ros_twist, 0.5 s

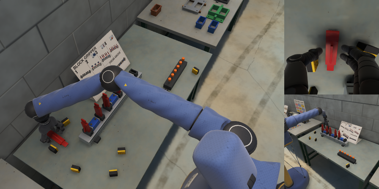R 975 -30 36, 0 1 -100, -7 -100 -1, 56, tips 0 -40 177, 15 38 178, -15 38 178. Base. Camera 198 259 1379, 28 -50 -82, -87 -49 0

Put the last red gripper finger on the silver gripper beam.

twist: {linear: {x: -0.001, y: 0.000, z: -0.022}, angular: {x: 0.00, y: 0.00, z: 0.00}}
gripper: {position: 0.035}
thumb: {thumb_x: 0.000, thumb_y: 0.017, thumb_z: 0.000}
index: {index_x: 0.000, index_y: -0.015, index_z: 0.000}
middle: {middle_x: 0.000, middle_y: -0.013, middle_z: 0.000}
cmd_vel: {linear: {x: 0.000, y: 0.000}, angular: {z: 0.000}}
